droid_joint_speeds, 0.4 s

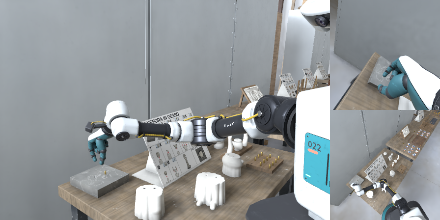R joints 15 66 97 31 -86 64, 452 -622 176, -1 -3 -100, 50 -87 2, 12, tips 15 28 125, 15 67 125, 7 43 74, -10 40 66, -21 40 59. Torso joints 256. Base. Camera 552 336 585, -35 -91 -22, -94 35 1

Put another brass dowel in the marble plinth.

[0.06, -0.03, 0.39, -0.01, -0.31, 0.12, 0.87, 0.000, 0.000, 0.000, 0.000, 0.000, 0.000, 0.000, 0.000, 0.000, 0.000, 0.000, 0.000, 0.000, 0.000, 0.000, 0.000, 0.000, 0.000, 0.000]
